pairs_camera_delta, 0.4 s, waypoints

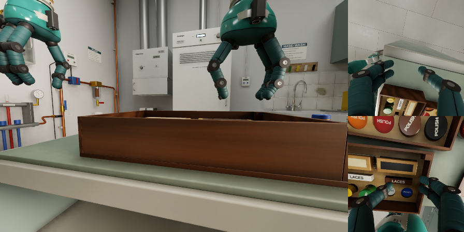R 129 -46 246, 0 100 8, 100 1 -9, 54, tips 0 -37 145, 12 35 146, -12 35 147. L -282 -78 283, 0 100 9, 5 -9 99, 51, tips 0 35 146, 12 -33 147, -12 -33 147. Base. Camera 944, 0 -100 -9

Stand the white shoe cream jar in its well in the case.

R: position x=+73 y=-1 z=+28 rotation rx=-0.1 ry=-0.5 rz=-0.3 grip=+1 thumb thumb_x=+0 thumb_y=+0 thumb_z=+0 index index_x=+0 index_y=+0 index_z=+0 middle middle_x=+0 middle_y=+0 middle_z=+0 | L: position x=+0 y=+0 z=+0 grip=+1 thumb thumb_x=+0 thumb_y=+0 thumb_z=+0 index index_x=+0 index_y=+0 index_z=+0 middle middle_x=+0 middle_y=+0 middle_z=+0 | base forward=+0 left=+0 turn_left=+0.0
